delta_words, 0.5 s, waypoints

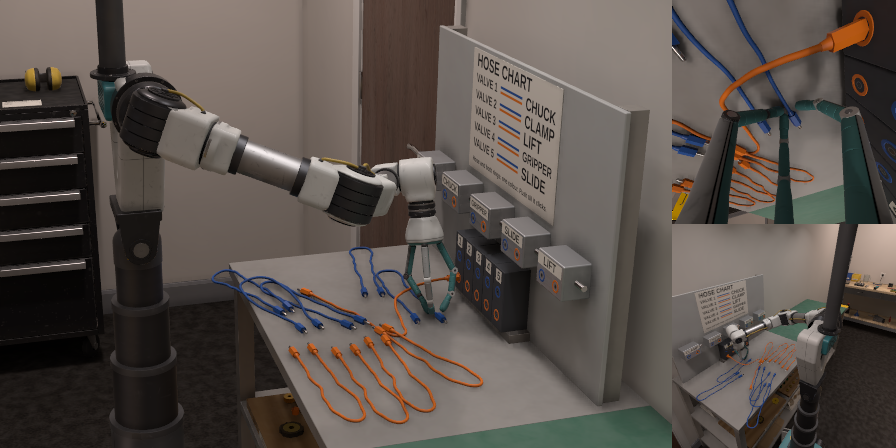R 214 1006 2209, 11 96 -25, 79 -24 -56, 14, tips 0 -7 200, 23 13 200, -5 3 200. Base. Camera 1025, 0 34 94, 100 -1 0

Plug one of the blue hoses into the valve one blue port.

R right 1 down 10 cw 1 open 1t500499500i500500500m499500499 B500500500
